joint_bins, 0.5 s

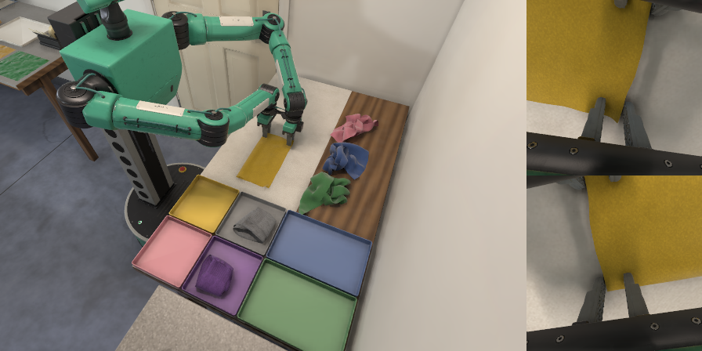R joints 79 -19 -106 66 -95 77 -93, 476 244 13, -1 -5 -100, 0 -100 5, 25. L joints 81 44 -104 95 83 -68 -128, 594 241 13, 0 -6 -100, 0 100 -6, 23. Torso joints 617. Base. Camera 894 -696 1013, -26 56 -79, 91 42 0

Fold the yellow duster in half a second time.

129 128 127 129 129 133 128 18 126 127 130 128 130 131 128 20 128 128 128 128
